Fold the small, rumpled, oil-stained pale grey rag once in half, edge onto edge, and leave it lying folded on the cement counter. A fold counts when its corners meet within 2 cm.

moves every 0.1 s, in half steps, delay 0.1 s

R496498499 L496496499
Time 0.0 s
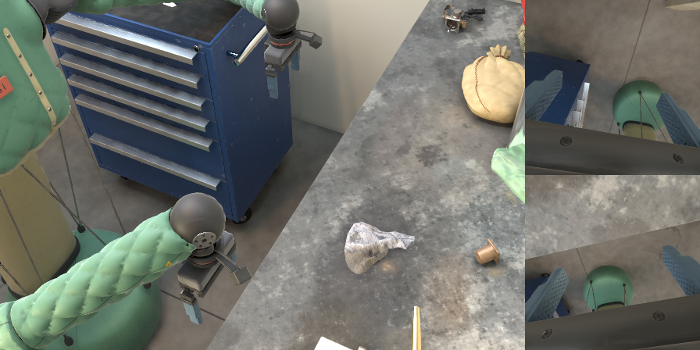C549 R460768408500600500452500412110e345759380 L493791577500600500452500412110e444779686

Le508494495
Le509474504
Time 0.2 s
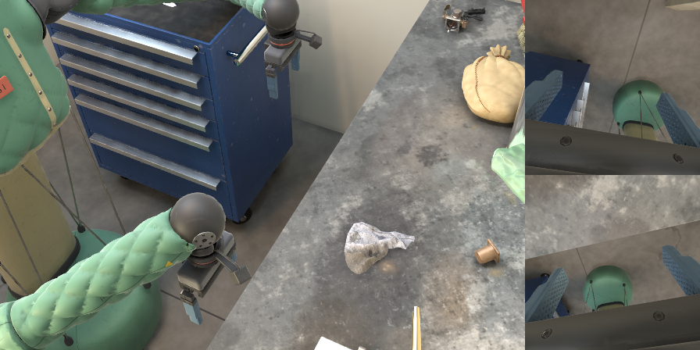C549 R460768408500600500452500412110e345759380 L493791577500600500452500412110e444779686

Le512458509
Le512454509
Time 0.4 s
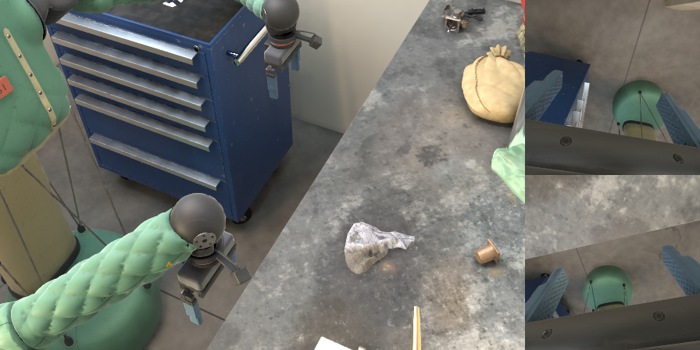C549 R460768407500600500452500412110e345759380 L493791577500600500452500412110e445776687

Le512454509
Le511460504
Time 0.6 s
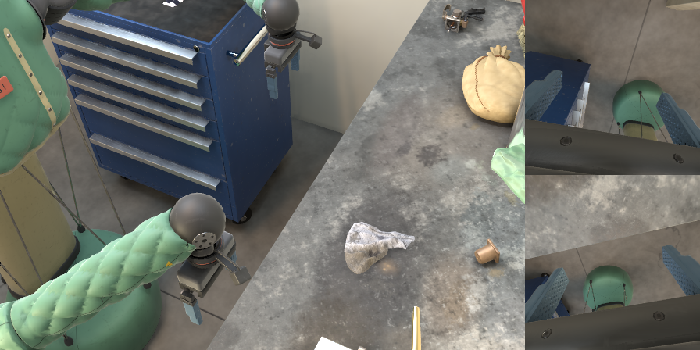C549 R460768407500600500452500412110e345759380 L493791577500600500452500412110e445770689

Le509464504
Le511464500
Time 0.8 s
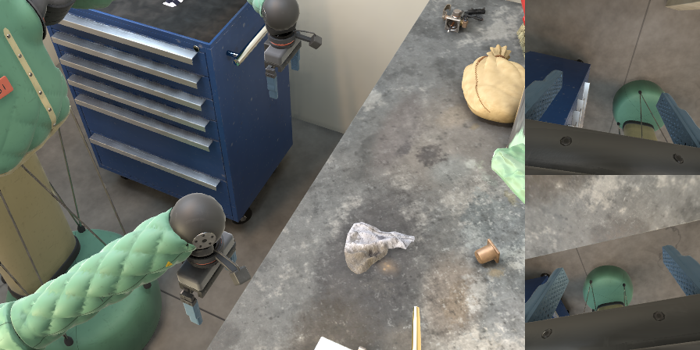C549 R460768407500600500452500412110e345759380 L493791577500600500452500412110e446765691

Le511464498
Le509470499
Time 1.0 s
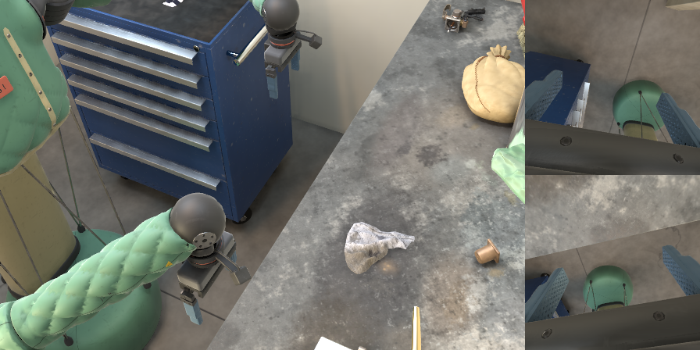C549 R460768407500600500452500412110e345759380 L493791577500600500452500412110e446760692

Le510470497
Le510470497
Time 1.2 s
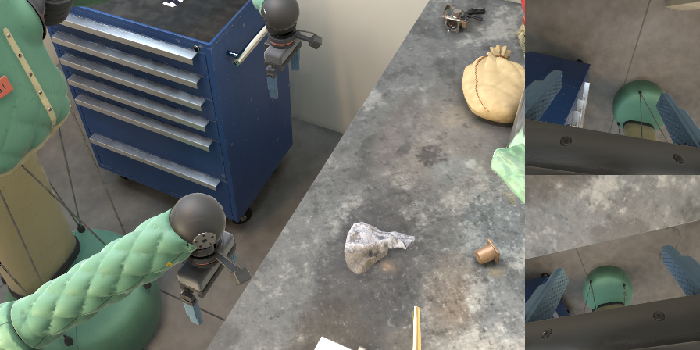C549 R460768407500600500452500412110e345759380 L493791577500600500452500412110e446756693

Le510474495
Le511470493
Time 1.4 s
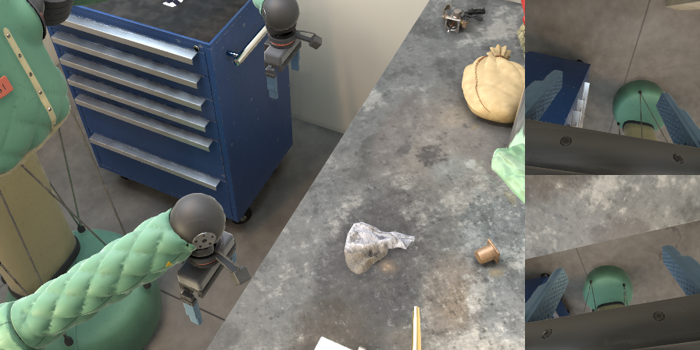C549 R460768407500600500452500412110e345759380 L493791577500600500452500412110e447752694

Le511470493
Le508478495
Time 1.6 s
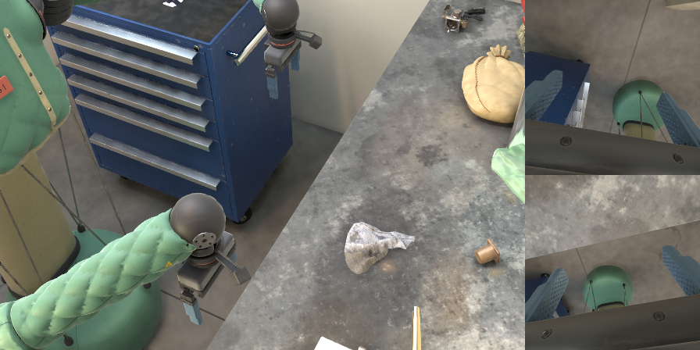C549 R460768407500600500452500412110e345759380 L493791577500600500452500412110e447748695

Le509480493
Le508478495
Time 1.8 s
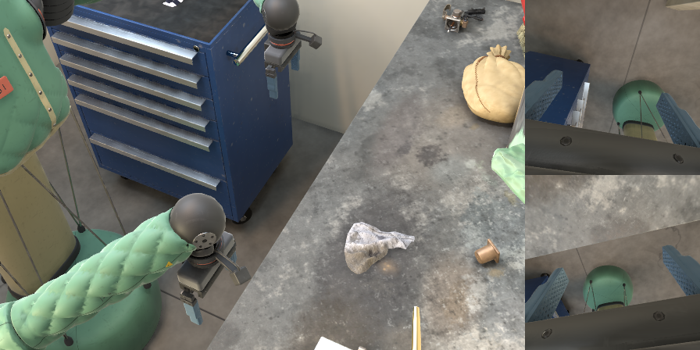C549 R460768407500600500452500412110e345759380 L493791577500600500452500412110e447745695

hold
hold
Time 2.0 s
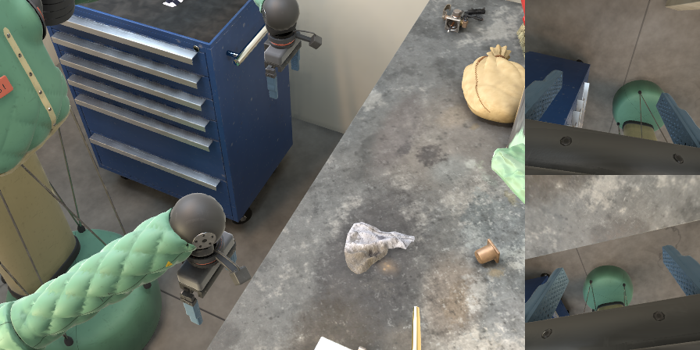C549 R460768407500600500452500412110e345759380 L493791577500600500452500412110e447742696

hold
hold
L519502460500484500495e539510453
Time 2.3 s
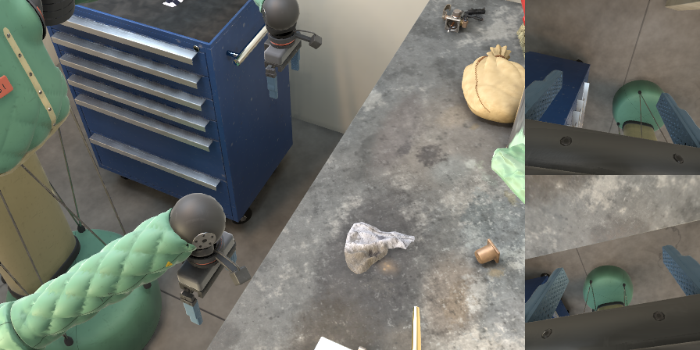C549 R460768407500600500452500412110e345759380 L493791577500600500452500412110e447742696

L539506420500468500490
L549508399500460500500
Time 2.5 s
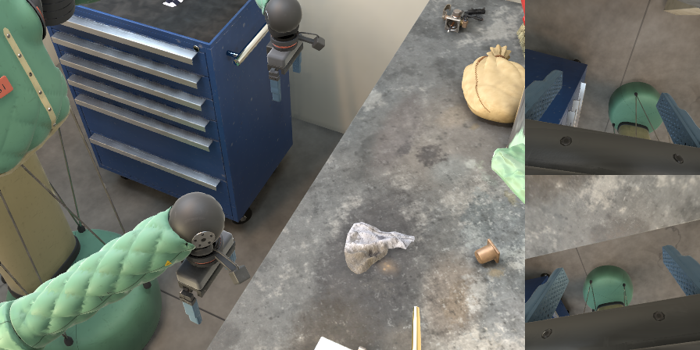C549 R460767408500600500452500412110e345759380 L496791572500600500459500409101e449742693

L548506401501460498495
R496496500 L545508404501460498500
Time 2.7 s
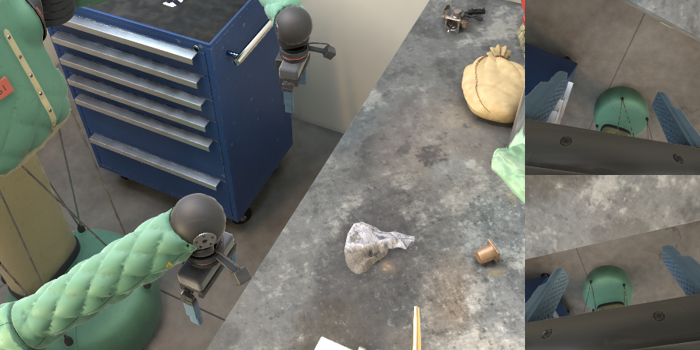C549 R461768407500600500453500412110e346759380 L502792562499600500472500404095e456745684

L540510404501460498495
L538510405501460498500
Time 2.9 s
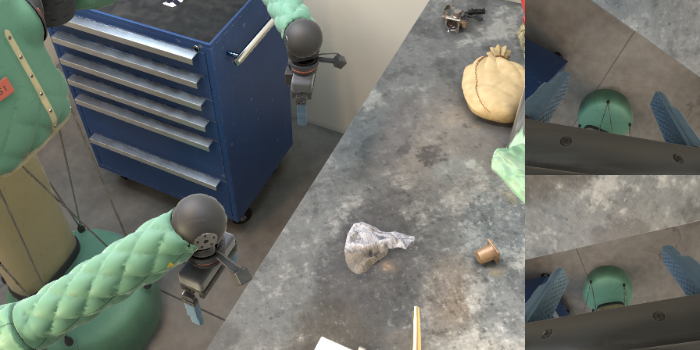C549 R461768407500600500453500412110e346759380 L507794552500600500487500401090e462747674

L540512404499460497495
R497498501 L544512401498460499500e542518388
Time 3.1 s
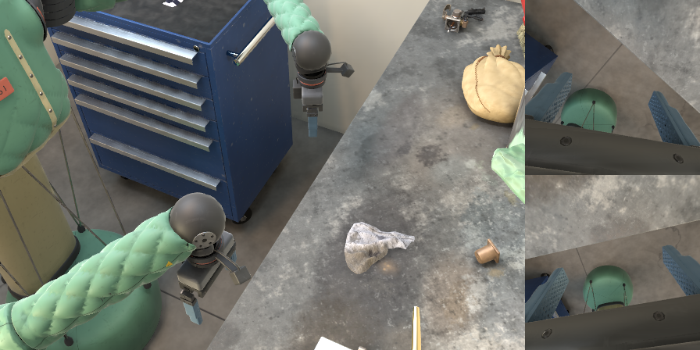C549 R460768408500600500452500412110e346759380 L511795542500600501501501400085e467749664

L546512406500460500495
L546514406501460498500
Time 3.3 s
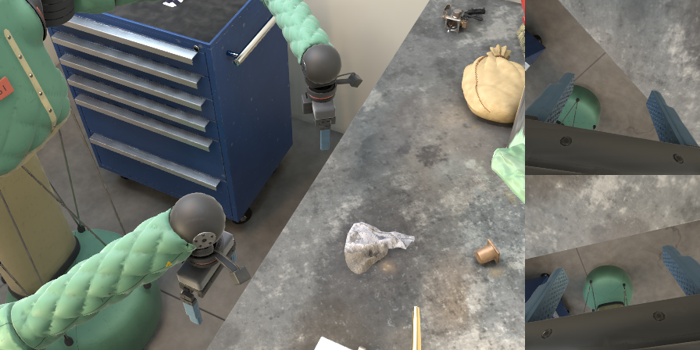C549 R460768408500600500452500412110e346759380 L516797532499600500515500401080e471751654

R496498499 L544520405499460497495
L542522405499460497500
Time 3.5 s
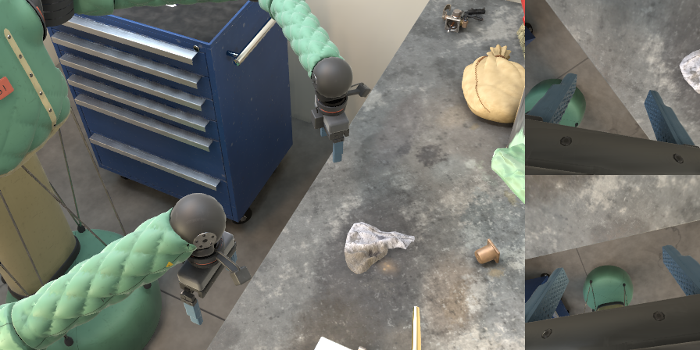C549 R460768407500600500452500412110e345759380 L521799522499600501530501405075e474752644

L541522409499460497495e518516383
L541526409501460498500e514516379
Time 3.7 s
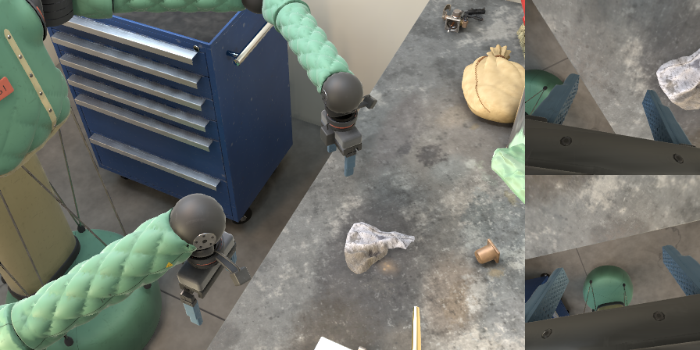C549 R460768407500600500452500412110e345759379 L526801513499600501543501410070e477754633

L543530409499460497495e510516376
L543536409499460497500e504520375
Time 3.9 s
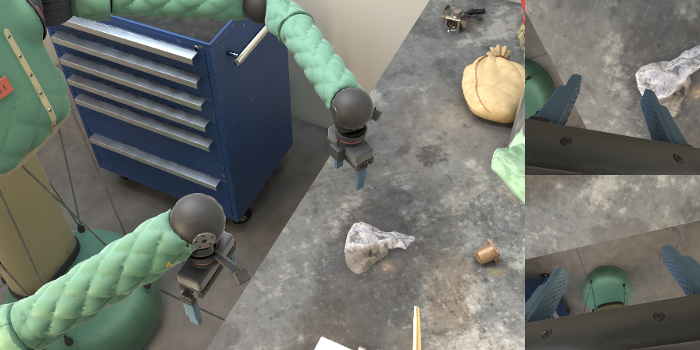C549 R460768407500600500452500412110e345759379 L531804503499600501556501417065e478755623

L543538414499460497495e498520375
L541546415501460498500e491522371
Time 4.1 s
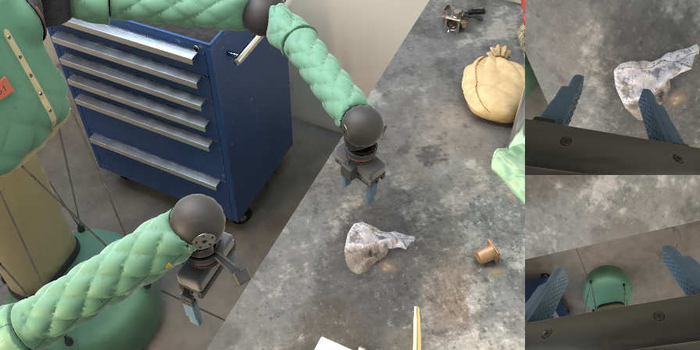C549 R460768407500600500452500412110e345759379 L536809494500600501567501426060e479757612

L536548426499462497500e488522378
L522534453499474497500
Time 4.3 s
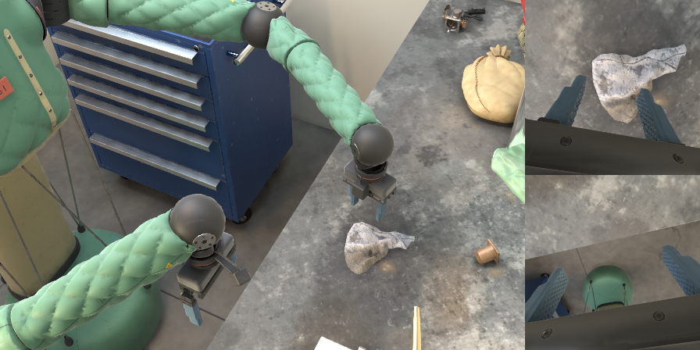C549 R460768407500600500452500412110e345759379 L540814485499600501577501436060e479758600

hold
L500498504
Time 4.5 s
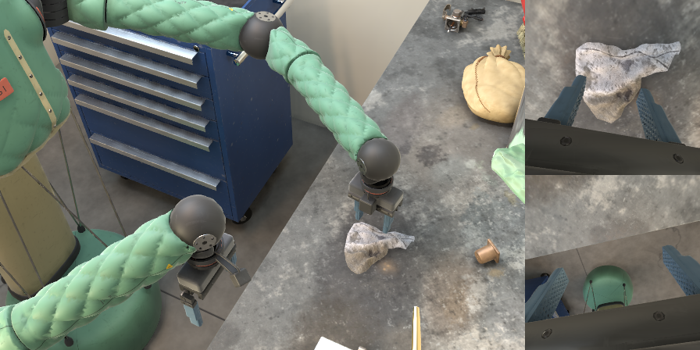C549 R460768407500600501453501412110e345759379 L542817481500600501582501443060e478760592

R498494506
hold
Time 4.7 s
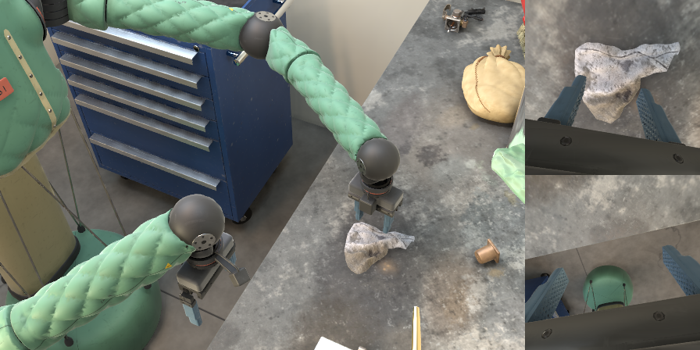C549 R460768407500600500452500412110e345759379 L542817481500600501582500442060e478760592

L499498502
hold
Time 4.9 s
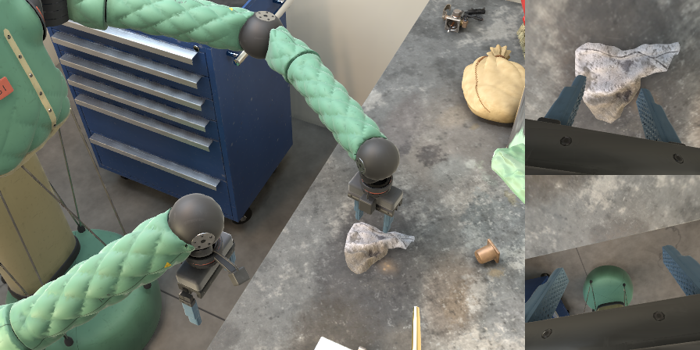C549 R460768407500600500452500412110e345759379 L542817481500600500582500442060e478760592

L499496502
R497496503 L499494504
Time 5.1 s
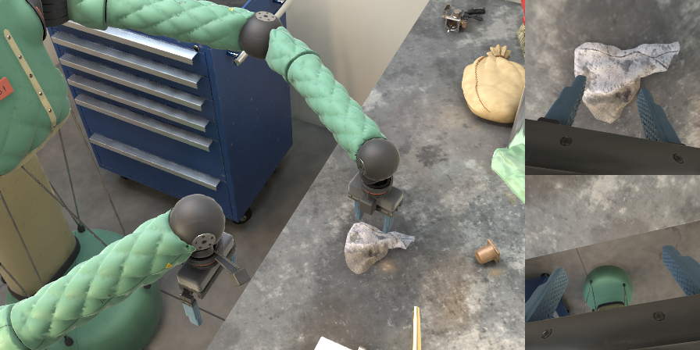C549 R460768407500600501452500412110e345759379 L542817481500600501582500442060e478760592

hold
hold
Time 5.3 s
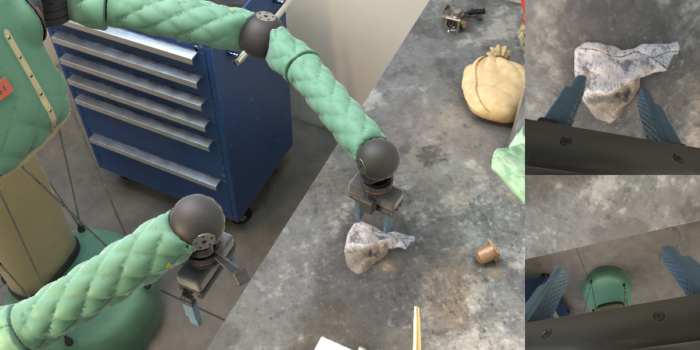C549 R460768407500600500452500412110e345759379 L542817481500600501582500442060e478760592

hold
L499542508
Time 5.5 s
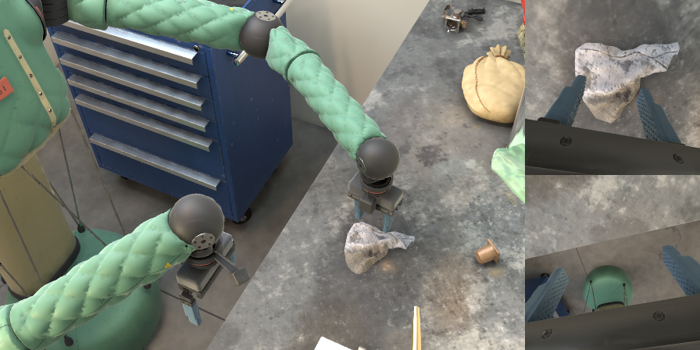C549 R460768407500600500452500412110e345759379 L542816481500600501582500442060e478760593

L500582513499502502500
L500584513
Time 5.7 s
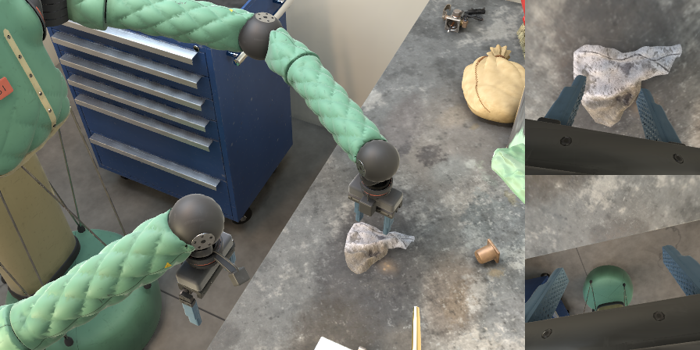C549 R460768407500600500453500412110e345759379 L542822482500600501582500442060e478761593

R501496503 L500550506
L497520503
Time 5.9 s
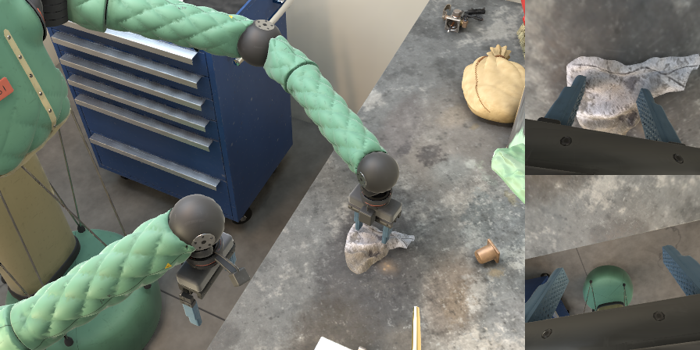C549 R460768407500600500452500412110e345759379 L542830483499600500581501442060e476766592

L494506498501502498500
L493496480501516498500e494496453
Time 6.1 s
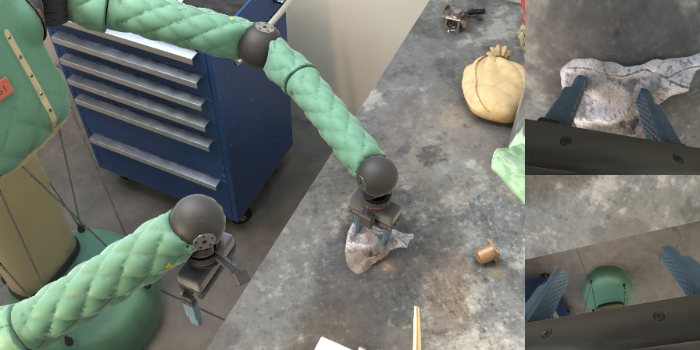C549 R460768407500600500452500412110e345759379 L542832483500600500581501442060e476767592

L490496460500532500500e492490435
L487496448500540500500
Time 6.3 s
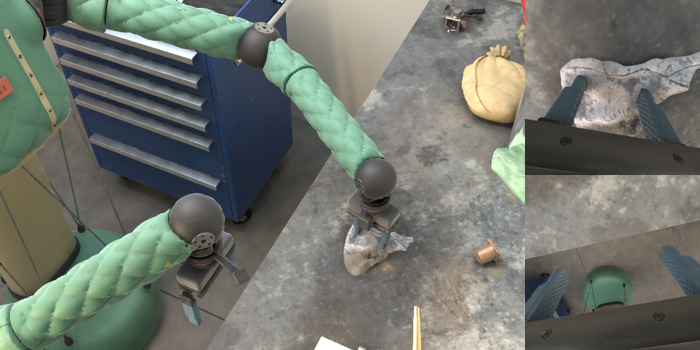C549 R460768407500600500452500412110e345759379 L541832480500600501577500436060e476767591

L489496451500542500500
L492496469500558500500
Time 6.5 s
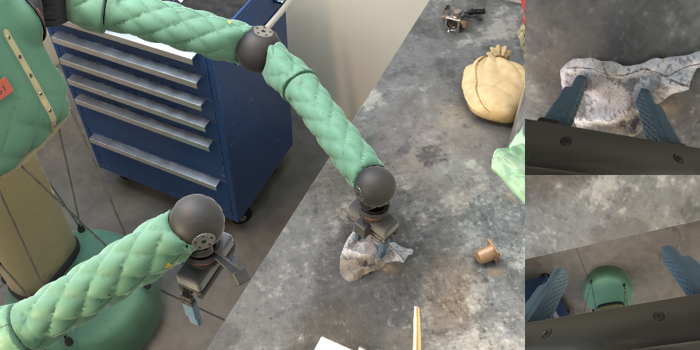C549 R460768407500600500453500412110e345759379 L540832474500600501566501425060e476765586

L495496490498576499500
L499496504498586499500
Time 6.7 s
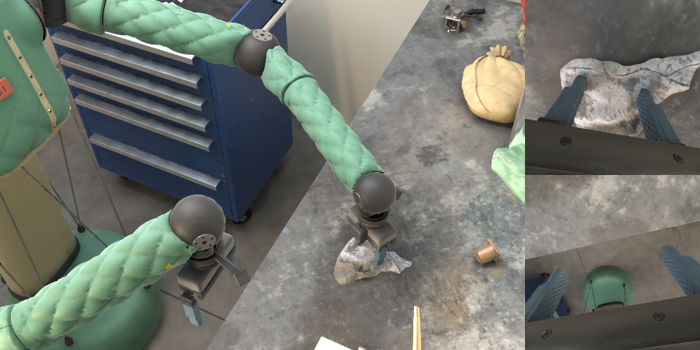C549 R460768407500600501453501412110e345759380 L540832471500600501548501412060e475765582

L498498506500588500500e495496473
R499496504 L499498504500588500500
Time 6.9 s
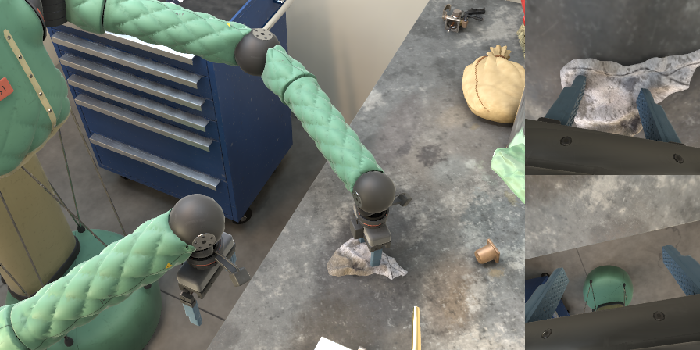C549 R460768407500600500452500412110e345759379 L539832471501600500518500402060e475765582

L499496502500588500500
L499498504500586500500e497494473
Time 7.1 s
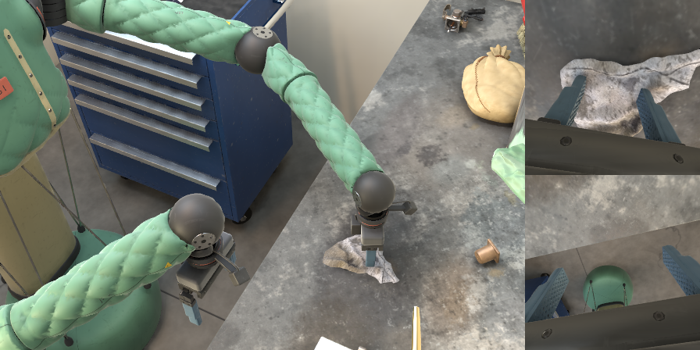C549 R460768407500600500452500412110e345759379 L539832471501600500487500401060e475763582

R505498508500502500492 L497496503500588500500
R530500533500508500500e536472512 L499496504500586500500
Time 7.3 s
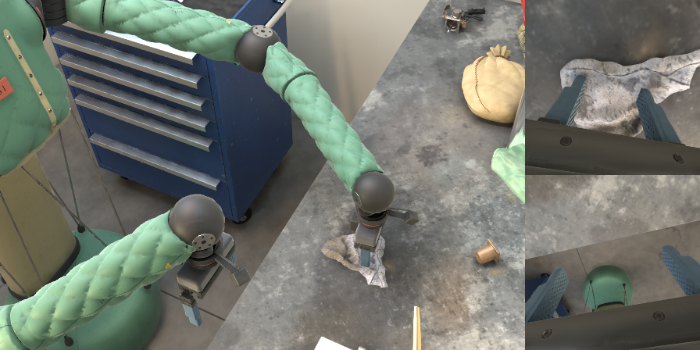C549 R460768407500600501452500412110e345759379 L539832471501600500457500410060e476762582

R561506559500516500484e558440517 L499498502500588500500
R581510575498520499500e574422526 L500496504500588500500
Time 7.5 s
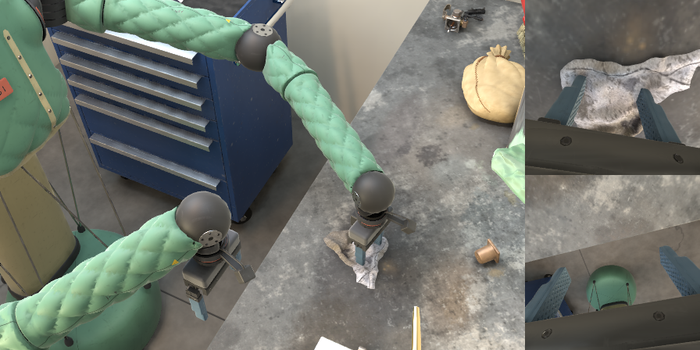C549 R464769411500600501449501414095e347757380 L539832471501600500431500428060e476762583

R584516579498520499492e579428534 L499498504500586500500
R586516579501520498500e591458549 L497498503500588500500
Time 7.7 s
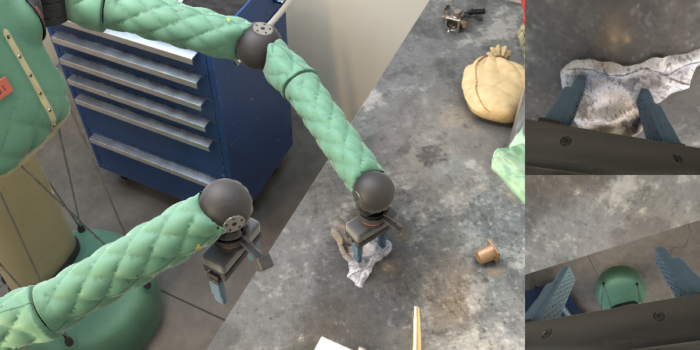C549 R473771418500600500443500418086e354749382 L539832472501600500412500452060e476760583

R576514569501520498500e590492557 L497498501500582500500
R549510546501514498500e563506543 L499498502500552500500
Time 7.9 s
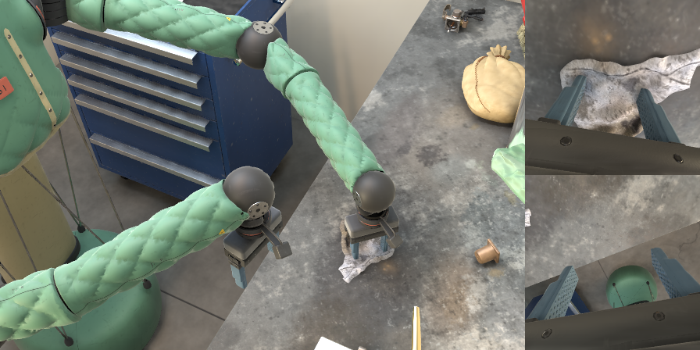C549 R482772426500600500437500422086e361743386 L539832472500600500402500482060e476760583

L497498501500520500500
R499496502
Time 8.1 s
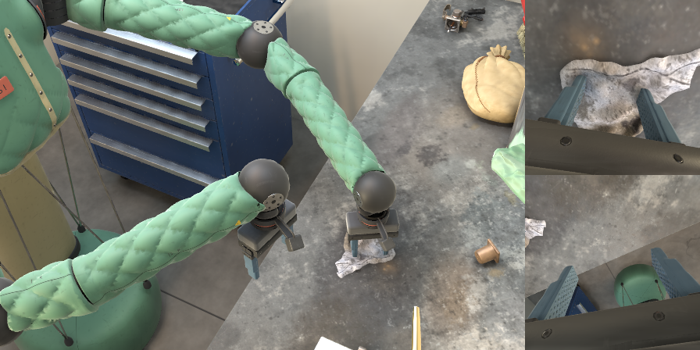C549 R486774430500600500434500425086e367743390 L539832472500600499400500497060e476759582

L496498500
L497498501500500500500
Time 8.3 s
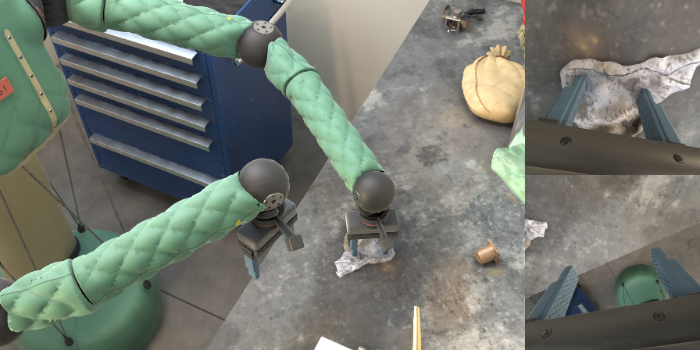C549 R486773430500600500434501425086e367743390 L539832472500600500400500497060e477759583

hold
R497496501
R497496503
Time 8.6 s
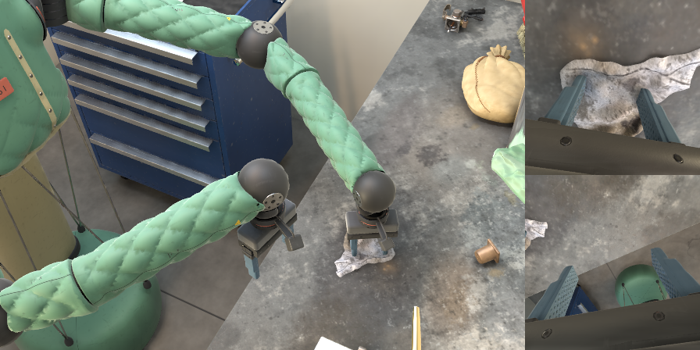C549 R486773430501600500434501425086e367743390 L539832472500600500400500498060e476759583

L499498502
hold
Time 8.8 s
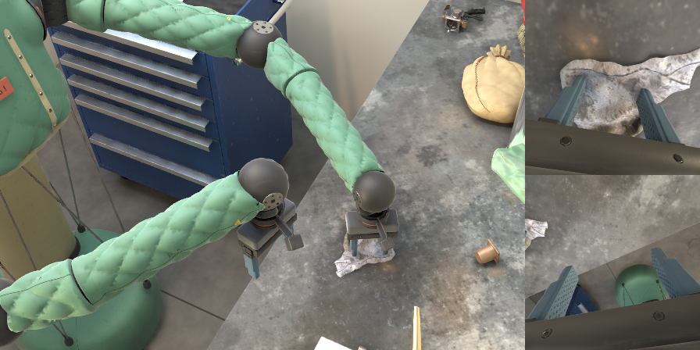C549 R486773430501600500434501425086e367743390 L539832472500600500400500498060e476759583

hold
hold
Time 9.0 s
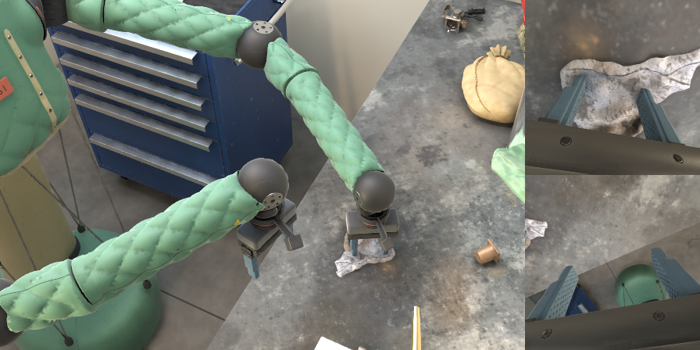C549 R486773430501600500434501425086e367743390 L539832472500600500400500498060e476759583

R532506529500508500492 L495468502485500499494
R566514557500516500485 L493442508468500499490
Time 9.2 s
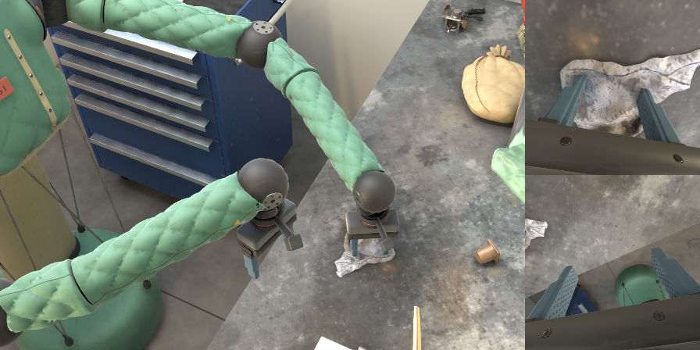C549 R486773430501600500434501425086e367743390 L539832472500600499400500498060e476759583

R587522582499520502500 L494434534460498500490
R584522579498520499492 L488452555460500500491
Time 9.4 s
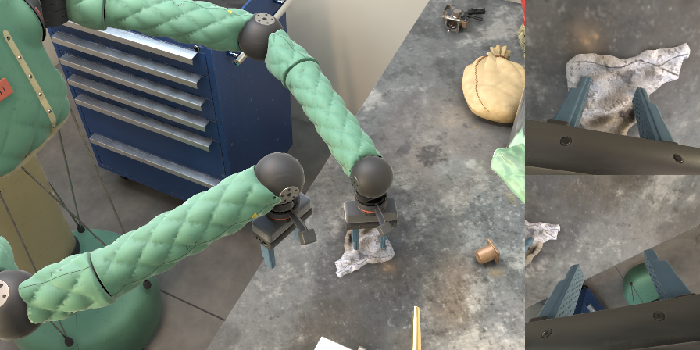C549 R494776437500600501429501430071e374744395 L538825473501599486400501498046e478759591

R580530577498520499500e587510586 L486464572460500500500e496526625
R575536573500522500492e581510590 L486474578460500500494
